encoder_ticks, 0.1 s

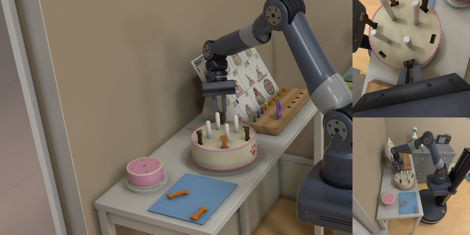R joints 17 41 74 16 83 -141, 505 -71 941, -19 35 -92, 87 49 0, 12. Torso joints 465. Base. Camera -323 1450 1740, 50 -76 -41, -85 -51 -11
2241,2516,2885,2232,2991,442,12,465,0,0,2048

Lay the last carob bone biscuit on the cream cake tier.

2241,2515,2885,2231,2991,441,21,465,0,0,2048
